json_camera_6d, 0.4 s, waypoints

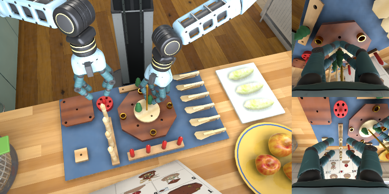R -139 -21 643, 6 69 72, 97 -22 12, 29, tips 19 -23 131, 19 23 131, -19 23 131, -19 -23 131. L 27 -2 771, -14 68 72, 81 49 -31, 0, tips 19 4 130, 19 -7 131, -19 -13 130, -19 13 130. Base. Camera 738, 0 -51 -86
{"right": {"position": [-0.139, -0.021, 0.643], "rotation": [-0.242, -0.687, 0.685, 0.968, -0.217, 0.124], "gripper": 0.029, "thumb": [0.019, -0.023, 0.131], "index": [0.019, 0.023, 0.131], "middle": [-0.019, 0.023, 0.131], "ring": [-0.019, -0.023, 0.131]}, "left": {"position": [0.027, -0.002, 0.771], "rotation": [0.566, -0.543, 0.620, 0.813, 0.492, -0.311], "gripper": 0.000, "thumb": [0.019, 0.004, 0.130], "index": [0.019, -0.007, 0.131], "middle": [-0.019, -0.013, 0.130], "ring": [-0.019, 0.013, 0.130]}, "base": [0.000, 0.000, 0.000]}

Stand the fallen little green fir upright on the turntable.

{"right": {"position": [-0.138, -0.022, 0.642], "rotation": [-0.243, -0.685, 0.687, 0.968, -0.218, 0.125], "gripper": 0.029, "thumb": [0.019, -0.022, 0.131], "index": [0.019, 0.023, 0.131], "middle": [-0.019, 0.022, 0.131], "ring": [-0.019, -0.022, 0.131]}, "left": {"position": [0.027, 0.000, 0.774], "rotation": [0.564, -0.544, 0.622, 0.814, 0.495, -0.304], "gripper": 0.000, "thumb": [0.019, -0.001, 0.128], "index": [0.019, 0.003, 0.127], "middle": [-0.019, -0.006, 0.127], "ring": [-0.019, 0.006, 0.128]}, "base": [0.000, 0.000, 0.000]}
